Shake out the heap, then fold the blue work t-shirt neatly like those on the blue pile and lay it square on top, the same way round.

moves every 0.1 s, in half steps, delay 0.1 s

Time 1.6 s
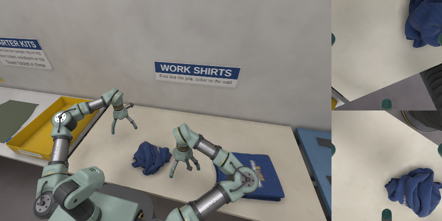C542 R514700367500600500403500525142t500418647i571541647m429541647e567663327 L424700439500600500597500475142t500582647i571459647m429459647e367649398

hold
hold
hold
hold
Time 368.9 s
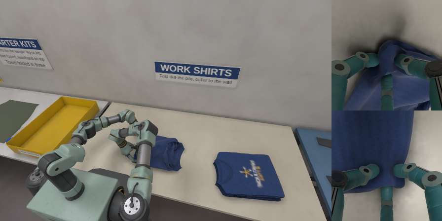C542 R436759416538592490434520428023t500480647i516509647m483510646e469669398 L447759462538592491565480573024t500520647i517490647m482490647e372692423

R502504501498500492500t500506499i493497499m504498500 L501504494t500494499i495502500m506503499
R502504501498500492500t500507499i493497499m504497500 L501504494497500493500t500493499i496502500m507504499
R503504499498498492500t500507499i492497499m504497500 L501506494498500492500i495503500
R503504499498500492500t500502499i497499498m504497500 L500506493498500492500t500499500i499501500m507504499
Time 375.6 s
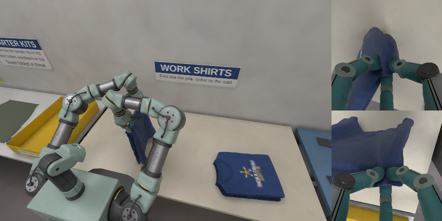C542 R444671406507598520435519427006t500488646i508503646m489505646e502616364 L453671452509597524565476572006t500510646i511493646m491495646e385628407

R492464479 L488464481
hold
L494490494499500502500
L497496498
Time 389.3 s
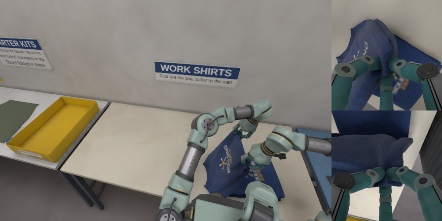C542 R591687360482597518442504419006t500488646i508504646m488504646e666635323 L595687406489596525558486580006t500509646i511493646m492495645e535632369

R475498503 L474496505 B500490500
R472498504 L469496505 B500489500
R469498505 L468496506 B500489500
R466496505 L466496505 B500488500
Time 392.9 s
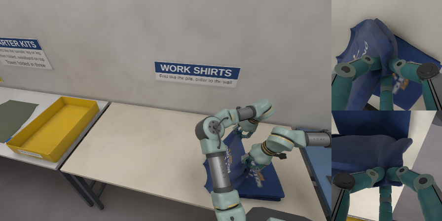C542 R591687360482597518442504419006t500488646i508504646m488504646e671629335 L596687406489596525558486580006t500509646i511493646m492495645e539629360

R464496506 L464496506 B501485500
R465496504 L465496507 B500486500
R467496504 L468496506 B499487500
R466496503 L467494504 B500487500
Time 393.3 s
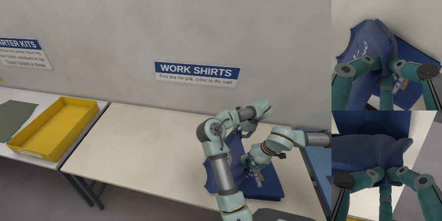C542 R591687360482597518442504419006t500488646i508504646m488504646e671630335 L595687406489596525558486580006t500509646i511493646m492495645e540629358

R466496503 L467494504 B500488500
R471498506 L471496506 B500489500
R474498505 L475498506 B500490500
R475498503 L475496503 B500490500
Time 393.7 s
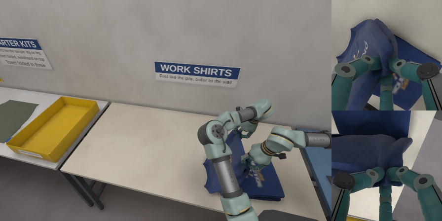C542 R591687360482597518442504419006t500488646i508504646m488504646e670630334 L595687406489596525558486580006t500509646i511493646m492495645e541630356

R477496503 L477496503 B500491500
R478496501 L480496502 B500491500
R481496500 L482496503 B500492500
R483498501 L484496504 B500493500
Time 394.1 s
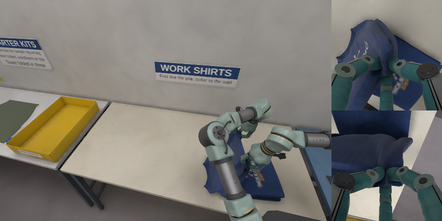C542 R591687360482597518442504419006t500488646i508504646m488504646e670630333 L595687406489596525558486580006t500509646i511493646m492495645e542630354

R486498501 L485496502 B500495500
R486498501 L486496501 B500495500
R488498500 L488496500 B500496500
R492496498 L494496499 B500497500
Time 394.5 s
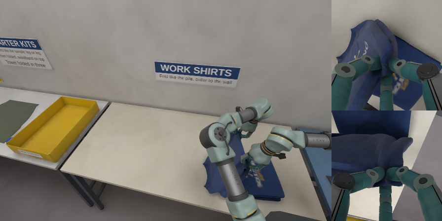C542 R591687360482597518442504419006t500488646i508504646m488504646e669631332 L595687406489596525558486580006t500509646i511493646m492495645e542630353

R495496497 L497496498 B500498500
hold
L498496499
hold
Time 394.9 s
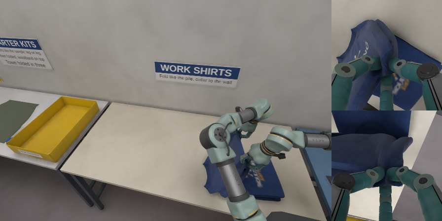C542 R590687360482597518442504419006t500488646i508504646m488504646e669631332 L595687406489596525558486580006t500509646i511493646m492495645e542630353

hold
hold
hold
L502496497
R502498497
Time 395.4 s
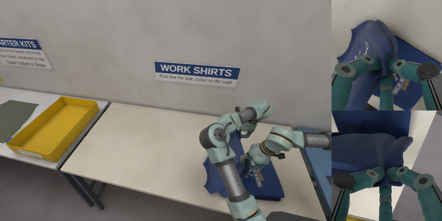C542 R590687360482597518442504419006t500488646i508504646m488504646e669631332 L594687406489596525558486580006t500509646i511493646m492495645e542630353

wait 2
R520502498501500503500 L520502498501500503500
R539508498503500507500 L539506500503500507500
R555512498504500509500 L556512501504500509500
R564516499503500511500 L564516502504500512500
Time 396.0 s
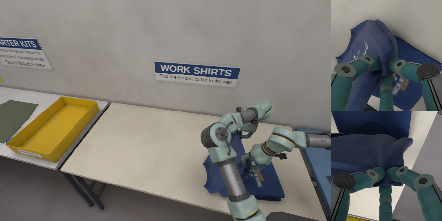C542 R593688360480596518442504419006t500488646i508504646m488504646e672631332 L597688407487596525558486580006t500509646i511493646m492495645e544630353

R562520498503500511500 L566520500504500512500
R558522497504500509500 L561522499503500511500
R553524497504498509500 L557522499504500509500
R553526497504498509500 L553524497504500509500
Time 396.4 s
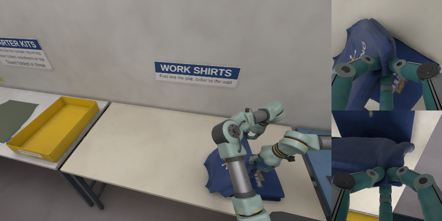C542 R602691361475595520442501419006t500488646i508504646m488504646e684634334 L606691407481595527559489580006t500509646i511493646m492495645e555630356

R553528497503498511500 L553526497505500510500
R554532495503500511500 L553530497504500512500
R552534494501500510500 L551534496503500511500
R550538495501500510500 L549536497503498511500
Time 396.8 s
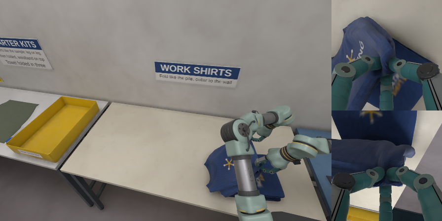C542 R610696361469593521442500418006t500488646i508504646m488504646e695639335 L614696407476593528559491580006t500509646i511493646m492495645e564631359

R546540493501498510500 L545540495504498509500
R544542494501498510500 L544542494504498509500
R543544491500498512500 L544544494504500509500
R543546491500498512500 L544544494503500511500
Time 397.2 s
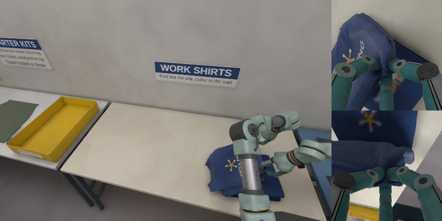C542 R617702360464591521443497418006t500488646i508504646m488504646e705645334 L621702407471591529559493581006t500509646i511493646m492495645e574634360

R543548491500500512500 L542546493503500511500
R542548493501500510500 L542546493503498511500
R542548493501500510500 L542546493501498510500
R540546492501498510500 L541544494501498510500
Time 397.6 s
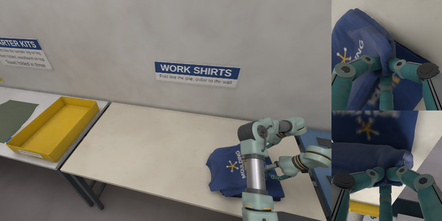C542 R623709359459588521443493418006t500488646i508504646m488504646e715653333 L627709406465589530559496581006t500509646i511493646m492495645e583638362

R540546492500498512500 L539546493501498510500
R540546492498498511500 L539546493501500510500
R540548492499498509500 L537546492501500510500
R540548492499498509500 L537544492501500510500
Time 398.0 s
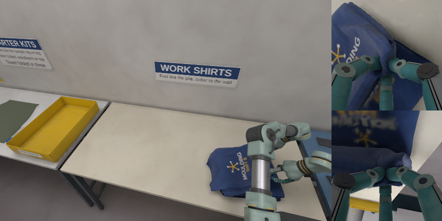C542 R629717359453586521445490417006t500488646i508504646m488504646e724662331 L633717405460587530558499582006t500509646i511493646m492494645e593643362

R538548490499498509500 L537546492501498510500
R537548489499498509500 L536546491501498510500
R536548491499498509500 L537548489501498510500
R534546490498498508500 L534544490499498509500
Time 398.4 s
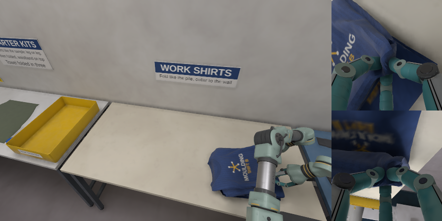C542 R635724358449584520446487417005t500488646i507504646m488504646e731670327 L639724404455585529557502582005t500509646i511493646m492494645e603649361

R524534491499500506500 L525532494500500507500
R513520494 L514518497
Lt500485491i479513486m520512486
Lt500483490i477514484m522513484
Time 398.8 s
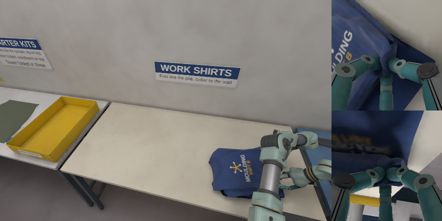C542 R639729357446582519447484417005t500488646i507504646m488504646e737676323 L643729403452583529557504582005t500509646i511493646m492494645e611655360

hold
hold
hold
hold
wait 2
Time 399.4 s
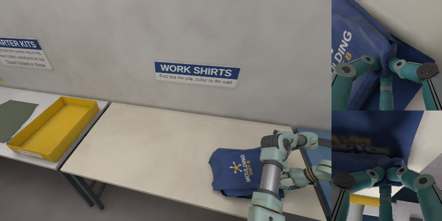C542 R639729357446582519447484417005t500488646i507504646m488504646e737676323 L644730403452583529557504582005t500509646i511493646m492494645e611655360

R499500497 L497498498
R509502496 L507500497501500498500
R519504495503500499500e515502486 L516502496504500498500
R526506495e524502479 L525506494
R530510493504500500500e525504478 L529508494504502498500
R530510493504500500500 L529510494505502496500
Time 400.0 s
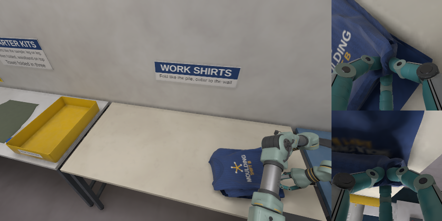C542 R641730357446582520446485417005t500488646i507504646m488504646e739677321 L646730403452583530557503582005t500509646i511493646m492494645e613656359

R527512493 L528510496505502496500
R527514493504502500500 L525512494507502497500
R525516494 L525514494507502497500
R525518494504500500500 L523516493507504497500
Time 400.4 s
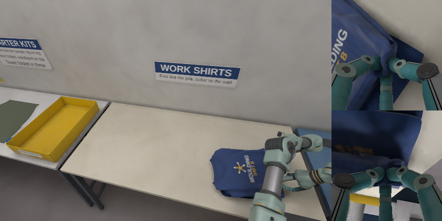C542 R646732356445581522446486417005t500488646i507504646m488504646e743678317 L650732403454583532557500582005t500509646i511493646m492494645e616659358

R525520494504500500500 L522518495507502497500e515534498
R523522493 L522520495507502497500
R520524494 L519522495507502497500
R515518495503500499500 L514516497
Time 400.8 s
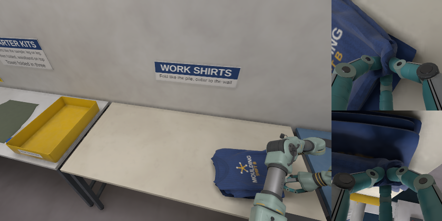C542 R650735355445580524446488417005t500488646i507504646m488504646e746680314 L654735402456582535558497581005t500509646i511493646m492494645e619662357

L507508497504502498500
hold
hold
L496498500
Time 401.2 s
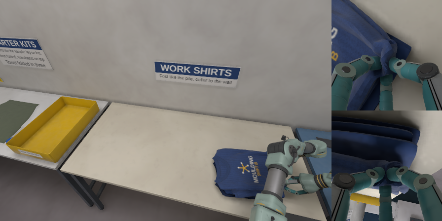C542 R652737355445580525446488417005t500488646i507504646m488504646e748682312 L657738402457582537559495581005t500509646i511493646m492494645e620664357

hold
R498500499
R503506499500500500500 L500504500502500501500
R505512499499500502500 L504510500
R510518499 L507518500503500502500
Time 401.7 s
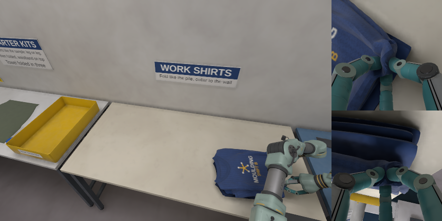C542 R652738355445580525446488417005t500488646i507504646m488504646e748682312 L657738402457582537559494580005t500509646i511493646m492494645e620664357

R511522497500500504500 L508520498504500500500
R508524498 L507522500504502500500
R507524497500500504500 L504520500
R504524498 L501522498503502499500
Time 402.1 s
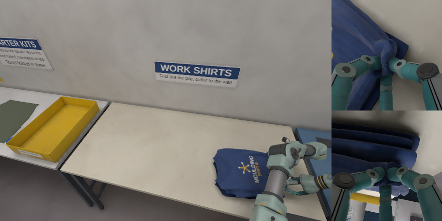C542 R654741355443579524446487417005t500488646i507504646m488504646e749685310 L658741402456581539559494580005t500509646i511493646m492494645e622667356

R504524498 L498520499
R501518498499498502500 L498514499
L498508499501500498500
hold
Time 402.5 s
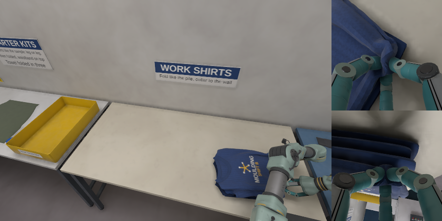C542 R655744355442578524447486417005t500488646i507504646m488504646e750687308 L659744402456581540560493580005t500509646i511493646m492495645e623670356

R497502498500500500500
R497502498 L496504500
hold
hold
hold
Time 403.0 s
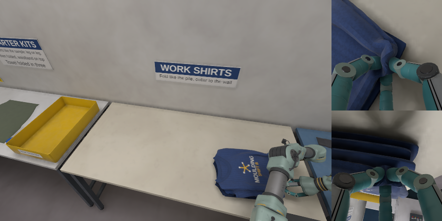C542 R655744355441577524447486417005t500488646i507504646m488504646e750688308 L659744402457581540559492580005t500509646i511493646m492495645e623670356

R499494497t500518489i478488483 L497494498i477514484m521513485
R499490497t500509493i487493490m515494490 L498490499t500493494i486509490m512508491
R501488498t500492499i507504499m497504498 L498488499t500511500i504498498m493497499
R501490498t500480500i521513501m484512500 L501490498t500523501i517491500m480489501
R501492498t500478501i523515502m482514501 L501490498t500524501i519489501m478487502
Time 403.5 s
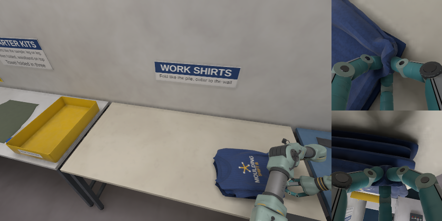C542 R655744355441577524447485417011t500484645i510504644m487505645e750688308 L659743402457581540560492580012t500515645i513493645m489494644e623669356

R501492498t500482501i520513502m483512502 L502492497498500499500t500517501i518490502m481489502
R501494498t500493501i509505501m492505501 L500492496t500506500i508495501m492495501
R501494498t500499500i502501500m498501500 L499494497i502499500m498499500
R501494498t500502500 L499494497t500499500
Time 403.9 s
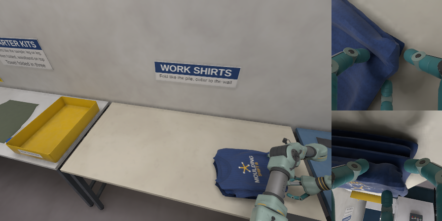C542 R656743355441578524447486416055t500464647i531518647m470518647e751687307 L660743402457581540560493580054t500535646i530482647m469482647e623669355

R503494499 L501494498
L502494497
R504494498 L502494497499500497500
L501494498
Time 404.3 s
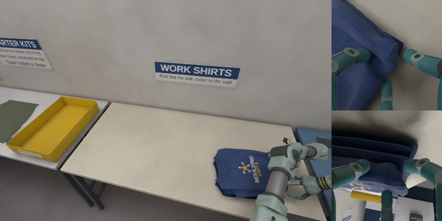C542 R656742355441578524447486416053t500466647i530517647m470518646e751686307 L661742402457581539560493580053t500534646i530483646m470483647e624669355

R502494497 L499494497
L499494497
R501494498 L499494497
L499494497
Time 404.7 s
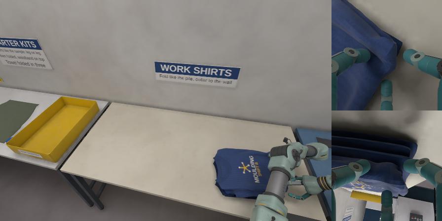C542 R657742355442578524447486417053t500466647i530517647m470518646e752686306 L661742402458582539559492580053t500534646i530483646m470483647e624669355

hold
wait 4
R495498497
Re498496503 L494496499
hold
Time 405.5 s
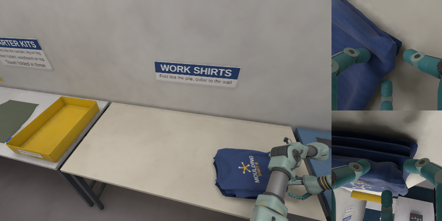C542 R657741355442578524447486417053t500466647i530517647m470518646e752686306 L661741402458582539559492580053t500534646i530483646m470483647e624668355

hold
hold
hold
R505494499499500497500t500495500i504502500m496502500 L508494495498500499500t500505500i504498500m496498500
R513490498t500487500i511506500m489506500 L515490495498500496500t500513500i511494500m489494500
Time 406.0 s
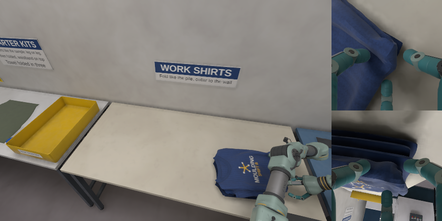C542 R657742355442578524447486416053t500466647i530517647m470518646e752685306 L661741402458582539559492580053t500534646i530483646m470483647e624668355

R518482497499500495500t500479500i518510500m482510500 L520484494t500521500i518490500m482490500
R519476495497500493500t500475500i522513500m478513500 L516476496497502493500t500525500i522487500m478487500
R515466495497500489500t500474500i524514500m476514500 L510466499496502491500t500526500i524486500m476486500
R510456495497502482500t500473500i524514500m475514500 L499456502495502485500t500527500i525486500m476486500
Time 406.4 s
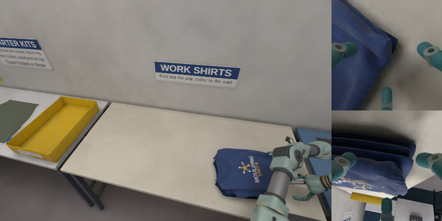C542 R660739354444579523447486417099t500442647i549528647m451528647e753683305 L664739401460583538560492580099t500558647i549472647m451472647e625668354

R506442494497502477500t500483500i518510499m482510499 L491442504494502482500t500517500i518489499m482489499
R501428494496502472500i510506499m490506499 L484428507492502479500i510494499m490494499e444456527
R499418495496502472500t500495499e470410531 L480418509492502479500t500505499
R499414495494502471500t500497499e465404530 L476414509492502479500
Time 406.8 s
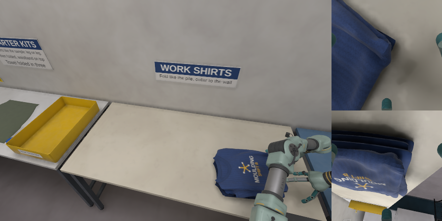C542 R662731354453586522444491417142t500420647i571541647m429541646e751675307 L664731402468588536560490580142t500580647i571459646m429459646e620662357

R498416496495502474500t500498500e464406525 L470418510491502480500t500502500
R497422498493502477500 L468422511491502483500
R494426499494500480500 L459426513490502485500
R493428500494500480500 L452428513490502485500
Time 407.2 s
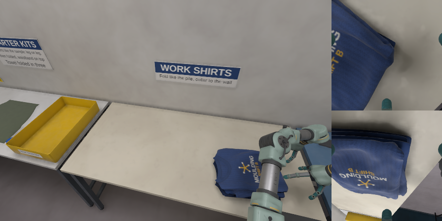C542 R662719354466592520442496418142t500417647i571541647m429541646e746660312 L660719404477592532559487579142t500583647i571459646m429459646e609654360

R492428502495500481500 L442426514489500487500
R491428504495500481500 L433428514489500487500
R490428505495500481500 L423428515491500488500
R491430506492500481500 L416430515491502488500
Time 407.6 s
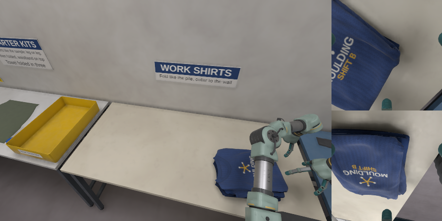C542 R662708354475595517442500418142t500418647i571541647m429541646e740649314 L652708406484595527559487580142t500582647i571459646m429459646e598647362

R490430508492502481500 L408432517491502488500
R489432510492502481500 L400432519489502487500
R487432511495502481500 L391434518489500487500
R487434511495500481500 L384434519489500487500
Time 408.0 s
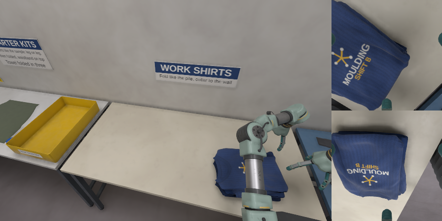C542 R661698356485598514442502419142t500418647i571541647m429541646e733639315 L639698409491597522559487580142t500582647i571459646m429459646e583641363

R484436511495500481500 L376434519489500487500
R485436514495500481500 L371434520491500488500
R483438516494502480500 L365436522491502488500
R483442516494502482500 L368440521491500488500
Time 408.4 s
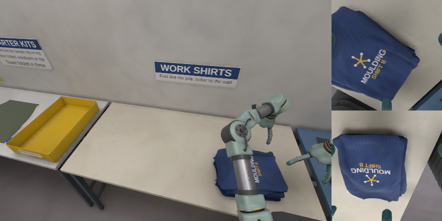C542 R659688358495599511442506419142t500418647i571541647m429541646e724630316 L620688413498599517558487581142t500582647i571459646m429459646e566637362

R487456511497500486500 L400456515
R492474505498500492500 L441474509496500495500
hold
hold
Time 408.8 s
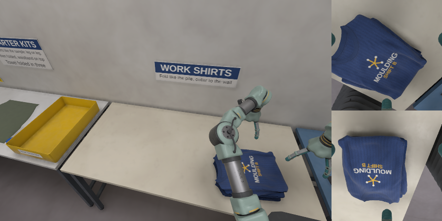C542 R657682360502600509442508419142t500418647i571541647m429541646e716624317 L605682415503599514557487581142t500582647i571459646m429459646e553635359

L502496497
hold
hold
hold
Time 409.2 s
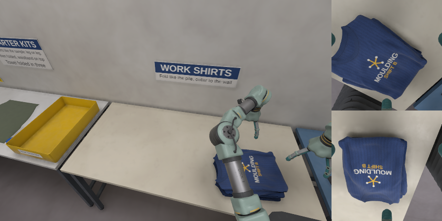C542 R658682360502600508442508419142t500418647i571541647m429541646e715623317 L605682415503599513558487581142t500582647i571459646m429459646e553635359

L502498497
R504498498
L505498496
hold
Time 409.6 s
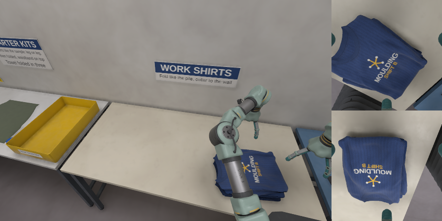C542 R657682360502600509442508419142t500418647i571541647m429541646e715623317 L605682415503599513558487581142t500582647i571459646m429459646e553635359

hold
L500496496
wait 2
R475506483502506501500t500509500i493496500m508495500 L501506505500496500500t500491500i492504500m508504500
R453514469503510502500t500512500i489494500m511494500 L502514515498490499500t500488500i489506500m511506500
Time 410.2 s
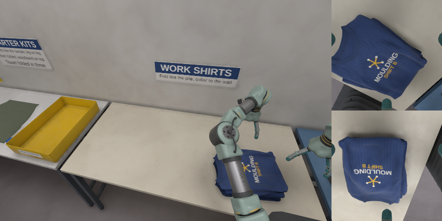C542 R658682360502600509442508419142t500418647i571541647m429541646e716623317 L605682415503599513558487581142t500582647i571459646m429459646e553635359

R431524459503514502500t500511500m510494500 L503524523498486499500t500489500i490506500m510506500
R424528456505516503500t500508499i491495499m510494499 L502528527498484499500t500492500i491506500m509506500
R422532455505518503500t500506500i491494500m510494500 L502532527498484499500t500494500i490506500m510506500
R424534456505518503500t500505500i490494500m510494500 L503534525498484499500t500495500i490506500m510506500
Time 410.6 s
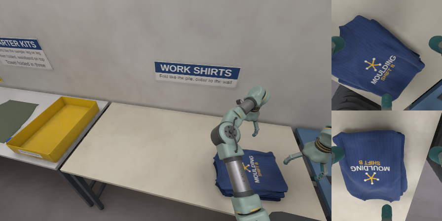C542 R649685355502599510437509423121t500431647i559535647m441534647e712624319 L605685418503599513553488584121t500569647i559466647m441466647e555637360

R425536457505518503500t500506500i490494500m511494500 L503536523498484499500t500495499i490506500m510506500
R429538459505518503500t500507500i490494500m511494500 L504538521500484500500t500493499i490506500m510506500
R429540462504518505500t500508500i490494500m511494500 L504540521500484500500t500492500i496502500m504502500
R431542463504518505500t500508500i491495500m504497500 L503542523500484500500t500491500i496502500m504502500
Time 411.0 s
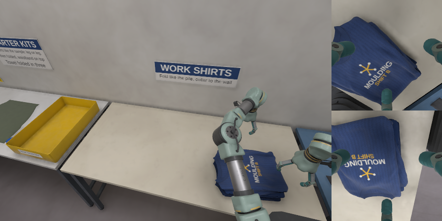C542 R638691349502599513430511429097t500438647i548527647m454527646e704625324 L606691422502599512545489588098t500562647i547473647m453473647e558641363

R433546464502516504500t500509500i496498500m504497500 L504544521498484499500t500491500i497502500m503502500
R434546467503516502500t500509500i496498500m503498500 L504546521498482499500t500496500i499500500m501500500
R435548468503516502500t500509500 L505548519498484499500t500498500i492505499m508504499
R436548471505518503500t500500499i496498500m504498500 L503548518498484499500t500498500i499501500m501501500
